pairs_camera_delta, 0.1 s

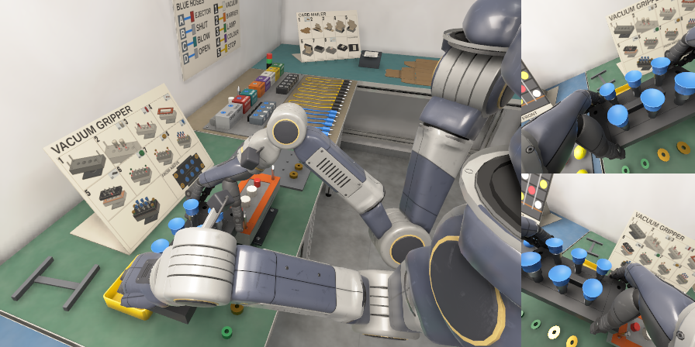R -91 89 645, -13 93 36, -94 -22 25, 91, tips 16 -6 125, 21 101 126, 4 99 126, -12 99 122, -28 96 107. L -143 188 532, 9 61 79, 95 19 -26, 91, tips 15 4 124, 21 -102 125, 4 -102 125, -13 -102 122, -28 -99 105. Base. Camera 1411, 0 -82 -57

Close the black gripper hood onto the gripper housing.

R: position x=+4 y=-7 z=+4 rotation rx=-1.5 ry=-0.5 rz=+0.8 grip=-14 thumb thumb_x=-1 thumb_y=+50 thumb_z=-2 index index_x=-1 index_y=-29 index_z=+3 middle middle_x=+1 middle_y=-18 middle_z=+0 ring ring_x=+1 ring_y=-9 ring_z=+1 | L: position x=+2 y=-11 z=-1 rotation rx=-2.0 ry=-0.3 rz=+0.4 grip=-15 thumb thumb_x=+1 thumb_y=-40 thumb_z=-1 index index_x=-1 index_y=+16 index_z=+3 middle middle_x=+0 middle_y=+16 middle_z=+0 ring ring_x=+0 ring_y=+10 ring_z=+2 little little_x=+0 little_y=+0 little_z=+0 | base forward=+0 left=+0 turn_left=+0.0
